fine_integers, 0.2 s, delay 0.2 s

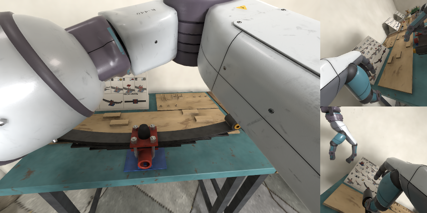R 577 310 183, 67 0 -75, 75 -1 67, 46, tips 21 13 153, 21 104 155, 9 54 93. L 712 493 186, 17 -20 -97, -63 73 -26, 57, tips 21 -19 153, 30 -97 155, 6 -96 155. Base. Head -4 31. Camera 272 -6 386, 85 -6 -52, -7 -100 0
57708,31036,18261,18082,17868,6878,4587,2126,1276,15323,2148,10380,15496,866,5427,9310,71170,49301,18553,-10520,28380,-3774,5698,2132,-1903,15286,2987,-9672,15477,584,-9610,15472,0,0,0,-695,5418

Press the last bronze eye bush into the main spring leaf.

56630,30907,19411,18204,18890,6272,4702,2122,1150,15323,2143,10393,15496,838,5426,9303,71139,49340,18521,-10520,28377,-3775,5667,2129,-1928,15284,2984,-9662,15476,583,-9604,15473,-9,8,2,-691,5419
